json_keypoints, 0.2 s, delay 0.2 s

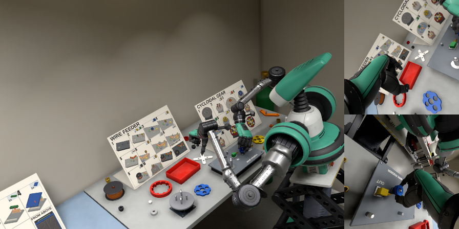R 354 58 76, 15 32 -94, -89 45 1, 17, tips 15 25 124, 16 67 125, 7 45 63, -10 43 56, -22 41 51. L 454 305 206, 17 5 -98, -76 64 -10, 33, tips 15 -14 124, 15 -79 126, 7 -44 74, -10 -41 66, -21 -39 59. Base. Camera -353 1464 1169, 56 -68 -48, -81 -58 -12
{"right": {"points": [335.5, 20.1, 187.9, 370.3, 50.1, 75.5, 337.4, 66.6, 75.7], "thumb": [15.4, 24.5, 124.0], "index": [15.7, 67.4, 125.4], "middle": [6.6, 45.1, 62.9], "ring": [-9.9, 43.1, 55.9], "little": [-21.6, 41.5, 50.8]}, "left": {"points": [434.3, 299.7, 323.8, 434.3, 322.1, 203.0, 474.6, 288.4, 208.3], "thumb": [14.7, -13.7, 124.1], "index": [14.7, -79.4, 125.8], "middle": [6.6, -43.6, 73.8], "ring": [-9.8, -40.5, 65.7], "little": [-21.0, -38.7, 59.4]}, "base": [0.0, 0.0, 0.000]}

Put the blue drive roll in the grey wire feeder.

{"right": {"points": [335.3, 19.5, 181.2, 363.3, 52.9, 68.9, 344.3, 62.5, 69.0], "thumb": [16.5, 41.3, 120.0], "index": [17.1, 51.4, 120.1], "middle": [6.6, 45.2, 62.8], "ring": [-10.0, 43.3, 55.7], "little": [-21.0, 40.6, 51.6]}, "left": {"points": [434.0, 299.5, 324.0, 433.9, 322.1, 203.1, 474.6, 288.1, 208.5], "thumb": [14.7, -13.4, 124.9], "index": [14.8, -79.6, 125.8], "middle": [6.6, -44.2, 73.1], "ring": [-9.9, -40.6, 65.8], "little": [-20.7, -38.6, 59.3]}, "base": [0.0, -0.1, 0.000]}
